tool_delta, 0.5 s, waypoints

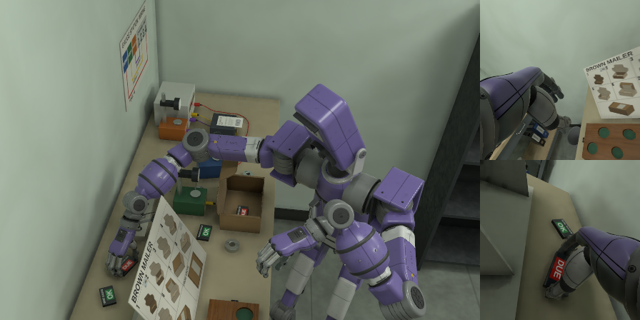R -311 1410 1172, 8 99 -6, -51 -1 -86, 76, tips 15 1 125, 21 89 125, 5 94 125, -12 91 122. L 133 1047 882, -34 93 -15, 84 37 38, 40, tips 15 -19 125, 21 -74 125, 4 -74 125, -12 -75 121. Base. Camera 1425, 3 62 78, 100 -5 0

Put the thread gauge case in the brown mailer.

R479488497497500528484t501513501i499489500m500497501r500499500 L500500500500500500501i500501501m500500500r500500500 B500500500
